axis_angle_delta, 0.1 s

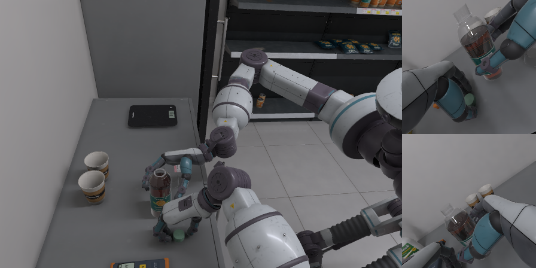R 814 -58 973, 46 78 -43, 86 -50 1, 85, tips 22 4 154, 30 110 155, 6 108 154. L 771 46 904, 0 0 -100, -100 -1 0, 45, tips 22 -24 153, 30 -90 154, 6 -90 154. Camera 815 488 1618, -15 -77 -62, -99 13 7

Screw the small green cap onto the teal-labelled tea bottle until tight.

right position: 0.1 0.2 0.0; rotation: 0.79 -0.59 -0.16 0.2; gripper: 7.8; thumb: 0.0 0.2 0.0; index: 0.0 -0.4 0.0; middle: 0.0 -0.5 0.0
left position: 0.0 0.0 0.0; gripper: 3.7; thumb: 0.0 -0.3 0.0; index: 0.0 0.4 0.0; middle: 0.0 0.5 0.0
